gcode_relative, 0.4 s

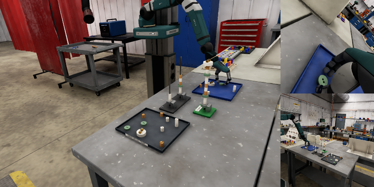R 143 622 24, 0 0 -100, 16 99 0, 32, tips 15 24 124, 21 71 125, 4 72 125. Base. Camera 1287 910 473, -69 -59 -42, -62 78 -8

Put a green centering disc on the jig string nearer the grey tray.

G91 G1 X0.4 Y0.5 Z-4.1 A0.0 B0.0 C0.0 S33.5
M100 (thumb) -0.1 -3.6 1.2
M100 (index) 0.0 0.8 0.2
M100 (middle) 0.2 -1.4 0.2
